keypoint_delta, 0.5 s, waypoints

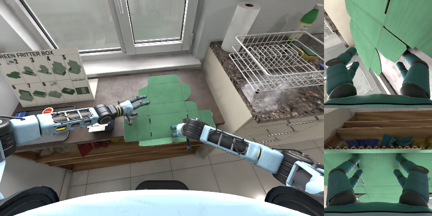R 105 643 286, -6 92 40, -99 0 -13, 76, tips 19 -46 131, 19 46 131, -19 46 132, -19 -46 131. L -114 595 415, 66 50 56, -56 83 -7, 92, tips 18 54 131, 19 -54 131, -19 -54 131, -19 54 131. Base. Head 0 56. Camera 1399, 0 83 56, 100 0 0

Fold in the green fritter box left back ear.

R494483521523506486482507480t499492500i500512499m500508500r500492499 L503500500503497501497504500t500500500i500500500m500501501r500500500 B500499500
